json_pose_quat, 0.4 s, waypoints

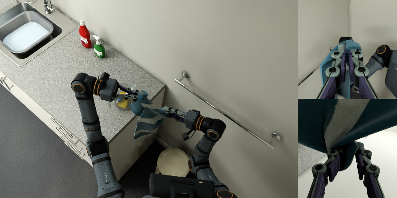R 480 -30 384, 55 78 -30, 18 24 95, 25. L 445 106 592, -31 -95 -1, -95 31 -1, 2. Camera -105 162 1505, 50 -8 -86, -9 -100 5
{"right": {"position": [0.480, -0.030, 0.384], "rotation": [0.178, 0.249, 0.768, 0.563], "gripper": 0.025}, "left": {"position": [0.445, 0.106, 0.592], "rotation": [0.568, 0.416, -0.575, 0.416], "gripper": 0.002}}

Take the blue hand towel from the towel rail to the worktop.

{"right": {"position": [0.482, -0.031, 0.382], "rotation": [0.180, 0.252, 0.770, 0.557], "gripper": 0.062}, "left": {"position": [0.444, 0.108, 0.594], "rotation": [0.573, 0.413, -0.573, 0.416], "gripper": 0.000}}
